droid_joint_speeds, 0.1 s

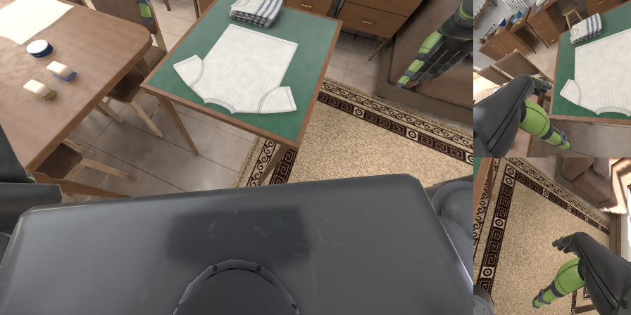R joints 86 80 -67 105 -107 114 -109, 381 -464 920, -33 17 -93, 49 -81 -33, 96, tips 15 -12 123, 21 106 124, 4 106 125, -13 107 122, -28 104 102. L joints 100 31 -57 107 71 -113 66, 467 120 1067, 0 0 -100, -100 0 0, 96, tips 15 12 123, 21 -106 124, 4 -106 125, -13 -107 122, -28 -104 102. Torso joints 281. Base. Head -5 69. Camera 87 3 1226, 35 -4 -93, -9 -100 1

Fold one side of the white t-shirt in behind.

[0.00, -0.02, 0.00, 0.00, -0.01, 0.01, 0.01, 0.00, 0.000, 0.000, 0.000, 0.000, 0.000, 0.000, 0.000, 0.000, 0.000, 0.000, 0.000, 0.000, 0.000, 0.000, 0.000, -0.01, 0.01, 0.00, 0.00, 0.00, 0.01, -0.01, 0.00, 0.000, 0.000, 0.000, 0.000, 0.000, 0.000, 0.000, 0.000, 0.000, 0.000, 0.000, 0.000, 0.000, 0.000, 0.000, 0.000, 0.003, 0.007, -0.03, 0.00, 0.00]
